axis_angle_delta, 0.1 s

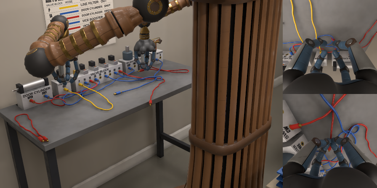R 678 -256 58, 0 0 -100, -56 83 0, 1, tips 0 -7 178, 12 5 179, 2 14 175, -13 -1 174. L 650 306 149, 5 0 -100, -71 70 -3, 33, tips 0 26 179, 26 0 179, 0 -27 179, -27 0 179. Base. Camera -836 1109 766, 69 -60 -40, -67 -74 -4

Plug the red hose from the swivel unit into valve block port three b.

right position: -0.1 0.1 0.1; gripper: 0.0; thumb: 0.0 1.2 -0.7; index: -2.0 -0.5 -1.2; middle: -0.2 -1.0 -0.6; ring: 1.0 0.1 -0.6
left position: 0.0 0.0 0.0; gripper: 3.3; thumb: 0.0 0.0 0.0; index: 0.0 0.0 0.0; middle: 0.0 0.0 0.0; ring: 0.0 0.0 0.0
base: 0.0 0.0 0.0
